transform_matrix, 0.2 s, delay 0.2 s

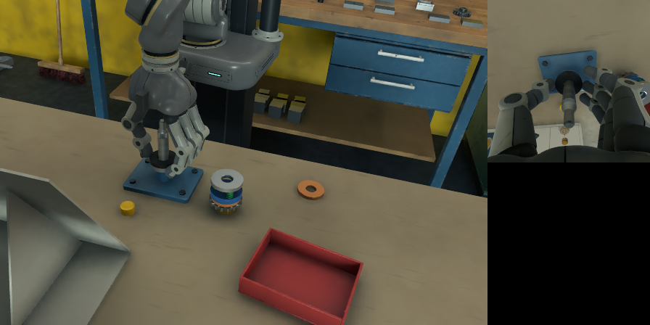R 529 140 68, 0 0 -100, 7 100 0, 50, tips 0 -38 176, 30 34 178, 0 36 178, -30 34 178. Camera 1144 482 565, -77 -23 -59, -34 94 8
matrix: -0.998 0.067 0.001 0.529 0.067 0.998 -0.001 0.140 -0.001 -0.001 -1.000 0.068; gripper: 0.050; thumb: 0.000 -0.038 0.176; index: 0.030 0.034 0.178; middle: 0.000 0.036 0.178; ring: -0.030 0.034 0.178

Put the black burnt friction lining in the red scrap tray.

matrix: -0.998 0.066 0.001 0.529 0.066 0.998 -0.001 0.140 -0.001 -0.001 -1.000 0.067; gripper: 0.032; thumb: 0.000 -0.011 0.168; index: 0.030 0.020 0.175; middle: 0.000 0.020 0.175; ring: -0.030 0.020 0.175
